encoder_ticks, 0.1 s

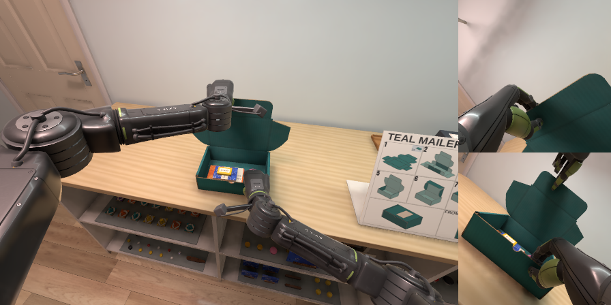R joints 33 24 -60 107 -19 -71 68, 543 -66 914, 50 0 -87, 87 0 50, 0, tips 16 42 122, 23 56 125, 6 53 124, -10 43 55, -22 42 50. L joints 94 14 -100 77 15 -60 93, 713 5 1136, 66 -2 -75, -75 2 -66, 3, tips 16 -34 124, 24 -52 125, 7 -52 125, -10 -40 65, -21 -39 59. Torso joints 475. Base. Head 0 41. Camera 109 -1 1451, 75 0 -66, 0 -100 0
2426,2323,1362,3262,1827,1241,2825,0,16,42,122,23,56,125,6,53,124,-10,43,55,-22,42,50,3123,2207,910,2928,2224,1367,3101,3,16,-34,124,24,-52,125,7,-52,125,-10,-40,65,-21,-39,59,475,0,0,2048,2048,2517

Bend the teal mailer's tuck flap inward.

2424,2323,1361,3264,1825,1241,2825,0,16,65,111,21,41,117,5,41,117,-10,42,56,-22,41,51,3118,2216,910,2939,2204,1347,3112,0,19,-65,110,21,-41,119,4,-39,117,-10,-40,63,-21,-39,56,475,0,0,2048,2049,2517
